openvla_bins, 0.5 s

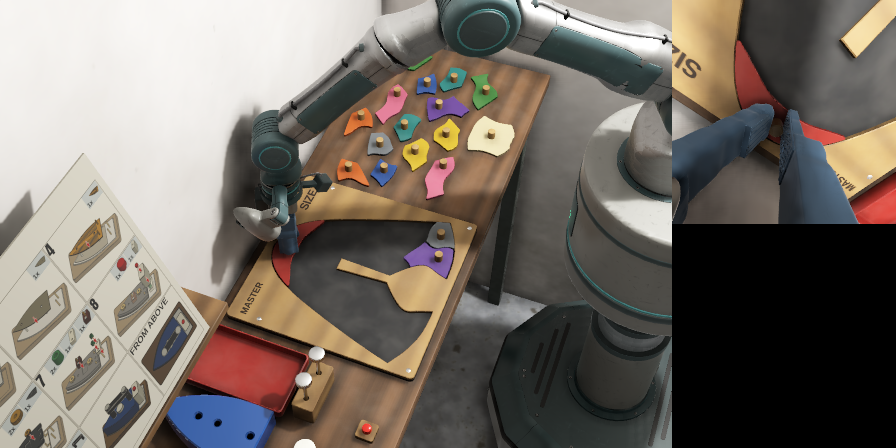R -83 37 1659, 5 67 74, 4 74 -67, 13. Camera 1336, -5 -63 -78

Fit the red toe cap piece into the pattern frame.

126 128 127 128 130 129 28
